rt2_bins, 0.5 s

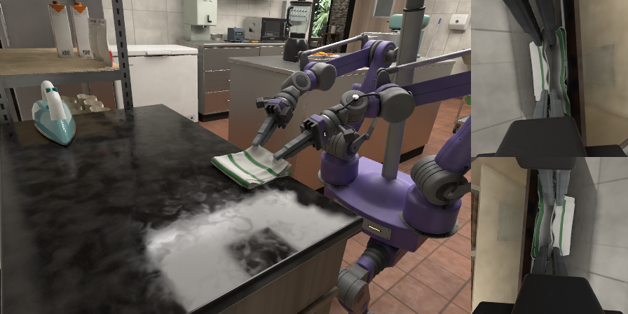R 417 -118 835, 79 26 -55, 57 0 82, 9. L 423 -27 833, 87 -17 -46, -47 0 -88, 3. Camera 918 451 1140, -55 -73 -42, -81 58 4

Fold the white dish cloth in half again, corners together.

0 127 128 122 128 128 128 233 125 128 122 128 128 128 243
